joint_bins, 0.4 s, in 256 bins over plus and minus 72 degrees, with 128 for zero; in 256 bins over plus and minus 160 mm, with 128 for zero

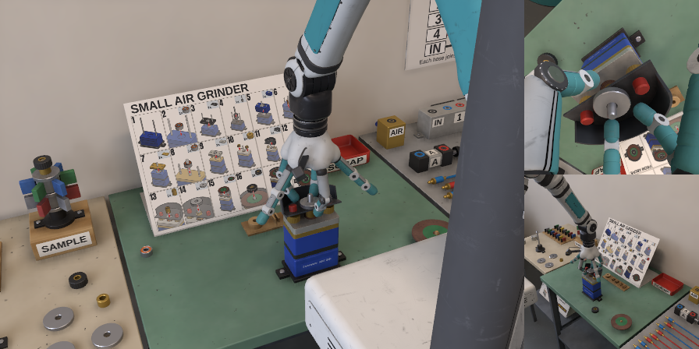R joints -3 30 117 1 33 4, 524 30 166, 0 1 -100, 100 -2 0, 50, tips 0 -33 147, 111 -36 131, 19 27 147, -19 27 147, -112 -36 130. Torso joints 830. Base. Camera -272 417 775, 80 -29 -53, -37 -93 -5

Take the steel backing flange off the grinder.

128 128 128 128 128 128 74 128 131 128 127 129 128 127 126 128 129 126 128 128 128 128 128 128 128 128
